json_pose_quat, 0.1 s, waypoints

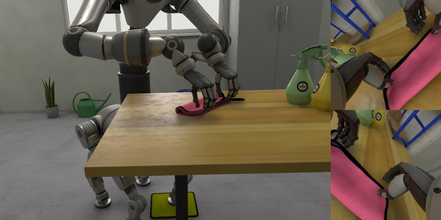R 638 -201 779, -1 2 -100, 97 23 0, 26, tips 13 20 104, 18 59 105, 4 59 105, -11 59 102, -23 60 92. L 614 -52 776, -1 -2 -100, -100 5 1, 25, tips 12 -20 104, 18 -58 105, 3 -58 105, -10 -59 102, -23 -61 92. Camera 1168 -868 1030, -69 66 -30, 70 72 -3
{"right": {"position": [0.638, -0.201, 0.779], "rotation": [0.011, -0.619, -0.785, -0.007], "gripper": 0.026, "thumb": [0.013, 0.020, 0.104], "index": [0.018, 0.059, 0.105], "middle": [0.004, 0.059, 0.105], "ring": [-0.011, 0.059, 0.102], "little": [-0.023, 0.060, 0.092]}, "left": {"position": [0.614, -0.052, 0.776], "rotation": [0.009, 0.688, -0.726, 0.003], "gripper": 0.025, "thumb": [0.012, -0.020, 0.104], "index": [0.018, -0.058, 0.105], "middle": [0.003, -0.058, 0.105], "ring": [-0.010, -0.059, 0.102], "little": [-0.023, -0.061, 0.092]}}

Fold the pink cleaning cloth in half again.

{"right": {"position": [0.654, -0.217, 0.802], "rotation": [0.023, -0.619, -0.785, 0.007], "little": [-0.023, 0.061, 0.092]}, "left": {"position": [0.635, -0.052, 0.783], "rotation": [0.024, 0.688, -0.725, -0.007], "gripper": 0.026, "thumb": [0.012, -0.019, 0.105], "middle": [0.003, -0.059, 0.105]}}
